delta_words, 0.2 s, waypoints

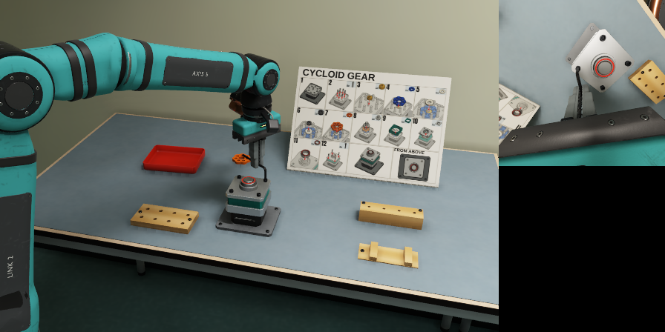R 14 613 1105, 0 100 1, -79 0 -61, 4. Camera 749, 0 49 87, 100 1 0

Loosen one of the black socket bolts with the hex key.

R left 5 down 1 near 5 ccw 12 close 4
